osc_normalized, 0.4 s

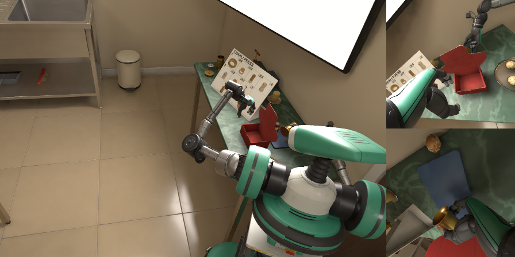R 673 41 858, 46 88 -12, 1 -14 -99, 37, tips 15 22 124, 23 74 125, 6 74 125, -10 43 56, -22 42 51. L 534 308 975, 1 -2 -100, -80 60 -2, 54, tips 15 -13 124, 24 -81 125, 6 -82 125, -10 -40 66, -22 -39 59. Base. Camera -661 261 1920, 70 19 -68, 34 -94 10

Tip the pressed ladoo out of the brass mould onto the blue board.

[0.143, -0.064, -0.028, -0.447, -0.640, -0.062, 0.55, 0.000, 0.000, 0.000, 0.000, 0.000, 0.000, 0.000, 0.000, 0.000, 0.000, 0.000, 0.000, 0.000, 0.000, 0.000, -0.159, 0.288, -0.231, 0.015, 0.006, -0.124, -0.12, 0.000, 0.000, 0.000, 0.000, 0.000, 0.000, 0.000, 0.000, 0.000, 0.000, 0.000, 0.000, 0.000, 0.000, 0.000, 0.000, 0.000, 0.000]
